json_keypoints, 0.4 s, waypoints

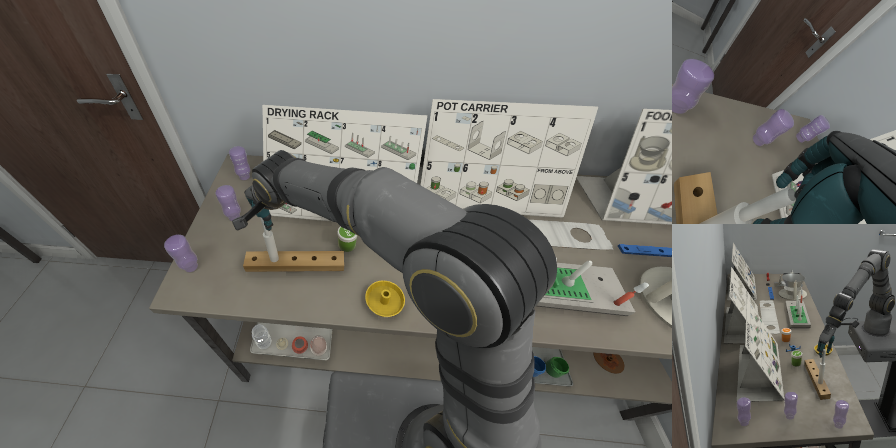R 432 358 181, 0 -1 -100, 77 64 0, 20, tips 13 17 104, 13 62 105, 5 36 63. Base. Head 5 50. Camera 16 166 679, 64 6 -77, 9 -100 0
{"arm": {"points": [431.7, 358.3, 300.9, 416.6, 344.8, 181.0, 447.3, 370.4, 180.9], "thumb": [12.9, 16.6, 104.3], "index": [13.1, 61.9, 105.1], "middle": [5.4, 36.5, 62.6]}, "base": [0.0, 0.0, 0.000], "head": [0.087, 0.873]}

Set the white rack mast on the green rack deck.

{"arm": {"points": [431.6, 358.8, 299.7, 419.1, 347.4, 179.8, 444.6, 368.7, 179.7], "thumb": [12.9, 21.6, 104.3], "index": [13.1, 57.9, 105.1], "middle": [5.4, 36.9, 62.0]}, "base": [0.2, 0.1, 0.001], "head": [0.087, 0.874]}
